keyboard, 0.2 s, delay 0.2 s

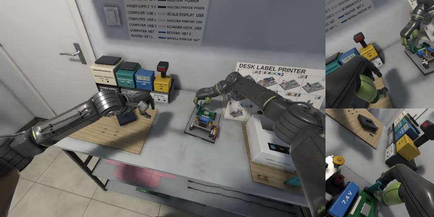R 204 503 542, -6 100 5, -92 -7 38, 0, tips 15 39 124, 24 54 125, 7 53 125, -10 43 56, -22 42 51. L -52 410 412, 31 94 16, -32 26 -91, 17, tips 15 -24 124, 15 -69 126, 6 -44 74, -10 -41 66, -21 -39 60. Base. Head 0 43. Camera 1382, 0 69 72, 100 0 0

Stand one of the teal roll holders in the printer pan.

R> z4 thumb 0 -11 3 index 1 7 1 middle 0 7 2
